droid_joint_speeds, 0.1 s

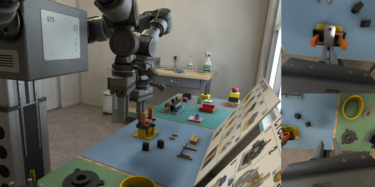R joints 109 19 -113 120 -67 8 2, 440 -139 160, 0 0 -100, 11 -99 0, 30. L joints 101 11 -120 117 -61 -2 -3, 422 101 77, 0 0 -100, -28 -96 0, 7. Torso joints 737. Base. Camera 654 -676 361, -28 93 -23, 95 30 4

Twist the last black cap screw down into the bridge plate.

[0.00, 0.01, 0.00, 0.00, 0.00, 0.00, -0.01, 0.73, 0.10, -0.04, -0.16, 0.00, 0.18, 0.03, -1.85, 1.00, 0.000, 0.000, 0.000, 0.00]
